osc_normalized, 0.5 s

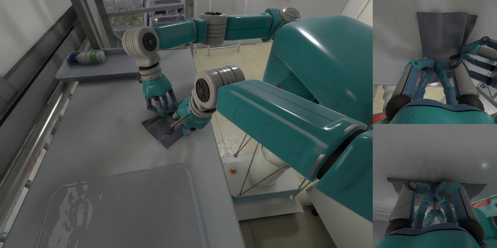R 549 22 928, -18 25 -95, -97 10 21, 3, tips 0 -10 118, 8 0 118, 0 7 117, -5 0 117. L 495 88 944, 26 -38 -89, 95 -9 31, 1, tips 0 7 120, 9 0 121, 0 -8 121, -4 0 119. Camera 523 410 1328, -6 -64 -77, -99 12 -2

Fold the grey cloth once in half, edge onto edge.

[0.009, -0.021, -0.004, 0.000, 0.000, 0.000, 1.00, 0.000, 0.010, 0.003, -0.014, 0.000, -0.005, 0.000, -0.014, -0.004, 0.015, 0.000, -0.004, 0.000, 0.000, 0.000, 0.000, 0.000, 0.000, 1.00, 0.000, 0.000, 0.000, 0.000, 0.000, 0.000, 0.000, 0.000, 0.000, 0.000, 0.000, 0.000]
